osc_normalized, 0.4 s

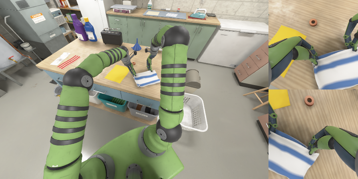R 559 -477 32, -57 12 -81, 81 -9 -58, 0, tips 15 32 146, 27 41 144, 7 45 144. L 576 -309 33, -49 -27 -83, -87 9 48, 0, tips 15 -32 147, 25 -42 144, 5 -43 144. Camera 40 -36 608, 54 -27 -80, -45 -89 0

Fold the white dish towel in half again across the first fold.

[0.003, 0.002, -0.001, 0.005, 0.002, 0.003, 0.99, 0.000, 0.000, 0.000, 0.000, 0.000, 0.000, 0.000, 0.000, 0.000, 0.001, 0.002, -0.002, -0.004, 0.008, 0.000, 1.00, 0.000, 0.000, 0.000, 0.000, 0.000, 0.000, 0.000, 0.000, 0.000]
